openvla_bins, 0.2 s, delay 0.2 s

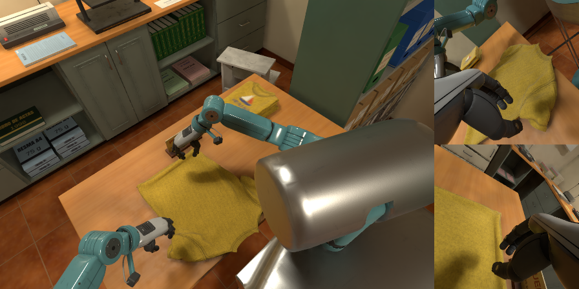R -102 37 946, 6 61 79, -99 14 -4, 25, tips 15 27 124, 21 67 126, 4 68 125. L -157 277 754, 5 60 80, -64 63 -43, 32, tips 15 -23 124, 21 -71 126, 4 -70 126. Base. Camera 880, -5 -60 -80

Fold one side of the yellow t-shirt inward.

120 136 125 128 128 127 68 128 128 128 128 128 128 128 128 128 128 131 129 128 130 130 85 128 128 128 128 128 128 128 128 128 128 128 128
